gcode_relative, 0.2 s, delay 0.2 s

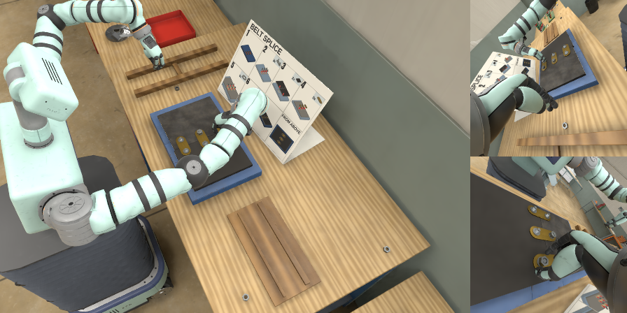R 586 -35 912, 0 0 -100, -74 68 0, 19, tips 13 18 104, 13 62 106, 6 37 63. L 470 271 1004, -1 1 -100, -42 91 1, 0, tips 11 -47 100, 16 -33 102, 4 -37 103. Base. Camera 290 -717 1887, 25 50 -83, 90 -44 0

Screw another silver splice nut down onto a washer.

T1 G91 G1 X0.0 Y0.0 Z0.0 A0.0 B0.0 C0.0 S10.1
T1 M100 (thumb) 0.1 2.5 0.0
T1 M100 (index) 0.0 -3.5 0.0
